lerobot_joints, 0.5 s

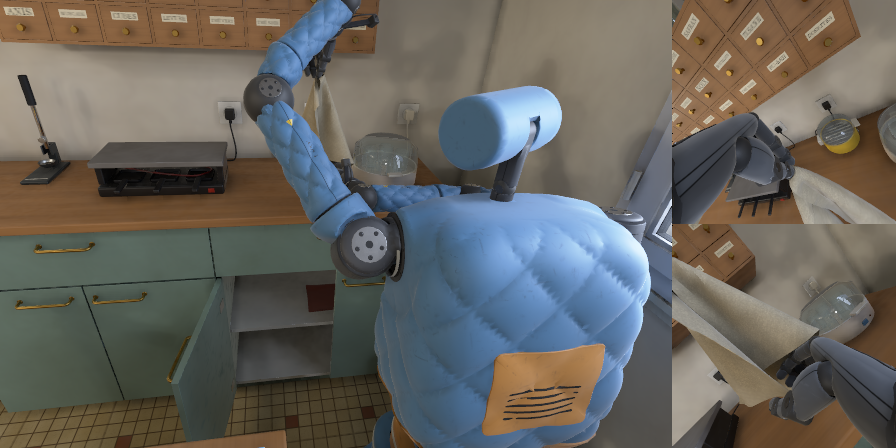R joints 88 -21 -86 79 -6 -88 167, 569 267 1019, 64 75 -17, 76 -65 0, 27, tips 17 25 124, 25 69 125, 6 68 125, -15 69 121. L joints -31 146 85 73 80 -95 53, 613 275 1286, 20 8 -98, -92 -34 -21, 0, tips 15 -39 125, 24 -51 125, 6 -47 124, -13 -48 121. Torso joints 236. Camera -451 408 1462, 84 -16 -51, -16 -99 5
{"right_j1.pos": 87.7, "right_j2.pos": -20.6, "right_j3.pos": -85.6, "right_j4.pos": 79.3, "right_j5.pos": -6.1, "right_j6.pos": -87.8, "right_j7.pos": 167.2, "right_grip.pos": 28, "right_thumb_x.pos": 17.1, "right_thumb_y.pos": 25.1, "right_thumb_z.pos": 123.8, "right_index_x.pos": 25.5, "right_index_y.pos": 68.6, "right_index_z.pos": 124.8, "right_middle_x.pos": 5.6, "right_middle_y.pos": 67.8, "right_middle_z.pos": 125.2, "right_ring_x.pos": -14.5, "right_ring_y.pos": 68.8, "right_ring_z.pos": 121.2, "left_j1.pos": -30.6, "left_j2.pos": 146.5, "left_j3.pos": 84.5, "left_j4.pos": 73.0, "left_j5.pos": 80.3, "left_j6.pos": -95.1, "left_j7.pos": 52.6, "left_grip.pos": 0, "left_thumb_x.pos": 15.3, "left_thumb_y.pos": -39.2, "left_thumb_z.pos": 124.6, "left_index_x.pos": 23.8, "left_index_y.pos": -50.7, "left_index_z.pos": 124.9, "left_middle_x.pos": 5.6, "left_middle_y.pos": -46.8, "left_middle_z.pos": 124.2, "left_ring_x.pos": -12.6, "left_ring_y.pos": -47.8, "left_ring_z.pos": 121.0, "t1.pos": 235.6}

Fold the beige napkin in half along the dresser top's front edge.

{"right_j1.pos": 87.6, "right_j2.pos": -20.6, "right_j3.pos": -85.6, "right_j4.pos": 79.3, "right_j5.pos": -6.1, "right_j6.pos": -87.8, "right_j7.pos": 167.2, "right_grip.pos": 9, "right_thumb_x.pos": 17.1, "right_thumb_y.pos": 34.2, "right_thumb_z.pos": 123.9, "right_index_x.pos": 24.1, "right_index_y.pos": 58.4, "right_index_z.pos": 124.8, "right_middle_x.pos": 5.6, "right_middle_y.pos": 56.8, "right_middle_z.pos": 125.2, "right_ring_x.pos": -14.2, "right_ring_y.pos": 58.6, "right_ring_z.pos": 121.2, "left_j1.pos": -30.6, "left_j2.pos": 146.5, "left_j3.pos": 84.5, "left_j4.pos": 73.0, "left_j5.pos": 80.3, "left_j6.pos": -95.1, "left_j7.pos": 52.6, "left_grip.pos": 1, "left_thumb_x.pos": 18.2, "left_thumb_y.pos": -56.2, "left_thumb_z.pos": 118.9, "left_index_x.pos": 22.8, "left_index_y.pos": -39.4, "left_index_z.pos": 121.2, "left_middle_x.pos": 5.6, "left_middle_y.pos": -44.6, "left_middle_z.pos": 123.0, "left_ring_x.pos": -13.1, "left_ring_y.pos": -47.7, "left_ring_z.pos": 121.1, "t1.pos": 235.7}
